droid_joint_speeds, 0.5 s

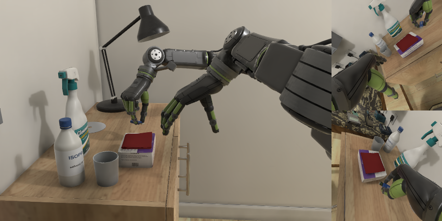R joints 95 34 -89 56 115 -66 -32, 633 -192 80, -7 6 -100, 63 78 1, 5, tips 15 32 124, 16 59 126, 7 44 64, -10 41 57, -22 41 51. L joints 111 28 -89 111 -106 89 -97, 466 44 150, 0 0 -100, -100 0 0, 96, tips 15 12 123, 21 -106 124, 4 -106 125, -13 -107 122, -28 -104 102. Torso joints 211. Camera 484 678 405, 6 -95 -32, -100 -7 0

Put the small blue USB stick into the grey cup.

[0.17, -0.16, -0.13, 0.04, 0.02, 0.25, 1.09, 1.00, 0.000, 0.000, 0.000, 0.000, 0.000, 0.000, 0.000, 0.002, -0.002, 0.000, 0.002, -0.002, 0.000, 0.000, 0.000, 0.00, 0.00, 0.00, 0.00, 0.00, 0.00, 0.00, 0.00, 0.000, 0.000, 0.000, 0.000, 0.000, 0.000, 0.000, 0.000, 0.000, 0.000, 0.000, 0.000, 0.000, 0.000, 0.000, -0.002]
